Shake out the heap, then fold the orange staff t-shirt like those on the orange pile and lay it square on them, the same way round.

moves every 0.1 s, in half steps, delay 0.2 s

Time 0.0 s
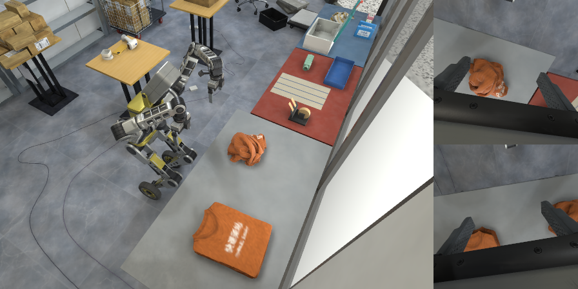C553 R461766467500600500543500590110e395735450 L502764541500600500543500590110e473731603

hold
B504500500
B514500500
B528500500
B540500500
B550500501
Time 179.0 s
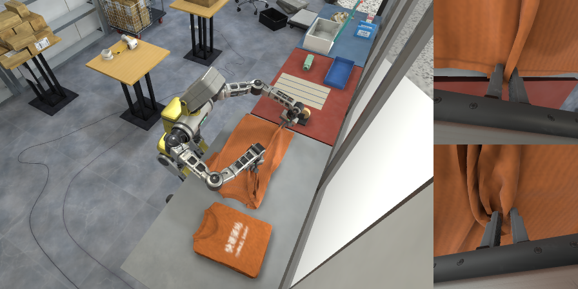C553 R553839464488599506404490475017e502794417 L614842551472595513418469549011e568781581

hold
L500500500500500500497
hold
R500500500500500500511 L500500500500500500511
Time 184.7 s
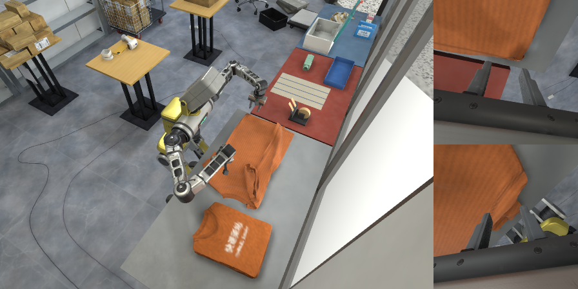C553 R504819457474594522410485459046e468780395 L567826575491600505411490545047e530782632

R472524534513480500500e503512501 L480516505497500495500
R472528537513482498500 L480518505497502495500
R470530538512484496500 L480518505497502495500
R470532538513484498500 L483516506497502495500
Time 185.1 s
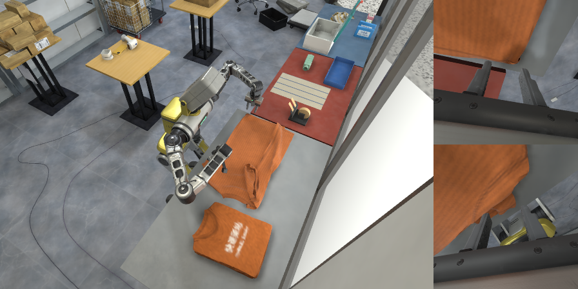C553 R497824465471592527418490443049e468783395 L563830577495600503412494546047e524784635

R472532534513484498500 L485514505
R476528528510488497500 L486512503496500497503
R481520521506492499500 L488508504e479514506
R488514515504494500500 L493506504499500498500
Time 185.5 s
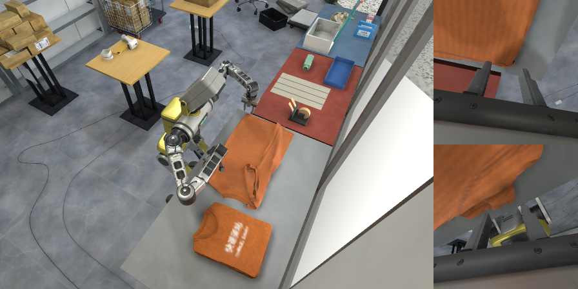C553 R491831473469590531426497433049e469788395 L559833578499600501412498547047e519786637

R496508509504496498500 L498504501
hold
R500500500500500500500
hold
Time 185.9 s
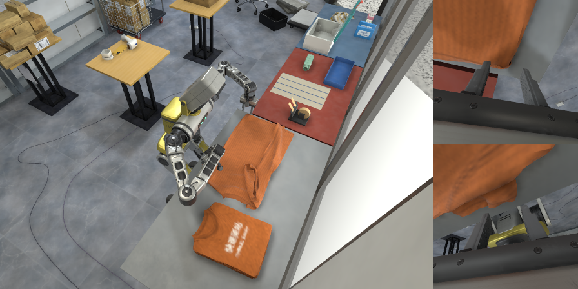C553 R489834476469589533429500430049e470790396 L557835578500600500412500547050e517787637

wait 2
R500504500 L500504500
R500508500 L500510500
R498514501 L500514500
R496518502500500500503 L500518500
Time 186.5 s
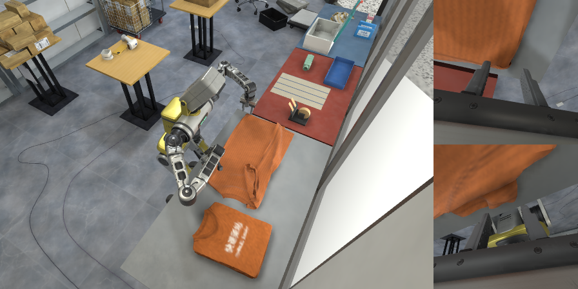C553 R489835476468589533429500430049e470790396 L558836578500600500412500547050e517787638

R494522501 L500522500
R496524500 L500524500
R496524502 L501524502
R496522502 L501524502
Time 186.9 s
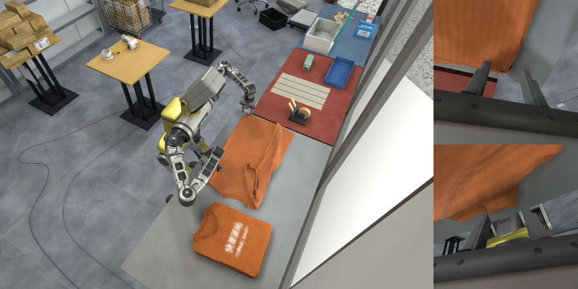C553 R488840476468589533429500430052e469793396 L557840578500600500412500547050e517787638

R496520502 L500522500
R496518502 L500518500
R498514501 L502514499
R498508501 L500510500
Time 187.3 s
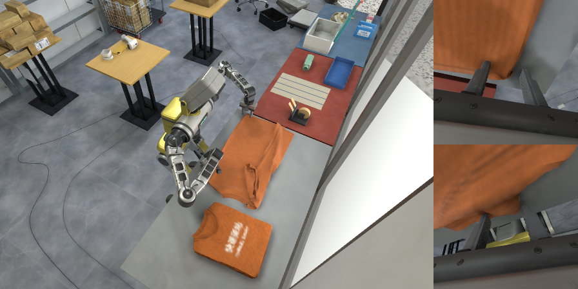C553 R487844477468589533429500430052e468795396 L558845578500600500412500547050e517787638

R500504500
hold
hold
R500502500498500501490 L500502500500500500489
hold
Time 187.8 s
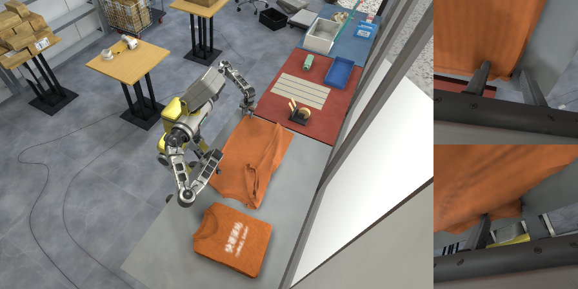C553 R487845477468589533429501430052e468796396 L558846578500600500412500547050e517787638

hold
hold
R500502500500500500490 L498504501501500502491
hold
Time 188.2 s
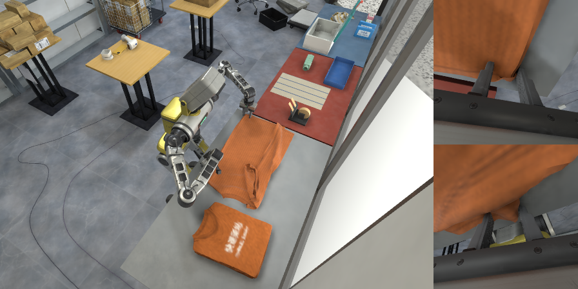C553 R487845477468589532429500430042e468795396 L558846578501600500412501547039e517787638

hold
L498502501501500502497
hold
hold
